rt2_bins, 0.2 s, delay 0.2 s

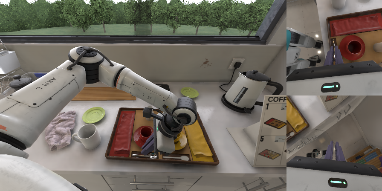R 326 -302 148, 14 -5 -99, -31 -95 0, 10. L 347 125 63, -16 38 -91, 92 39 0, 7. Base. Head 26 39. Camera 147 37 526, 70 34 -63, 44 -90 0

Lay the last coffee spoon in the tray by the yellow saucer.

0 128 128 128 128 128 128 235 133 133 153 128 128 118 219 128 128 128 128 128
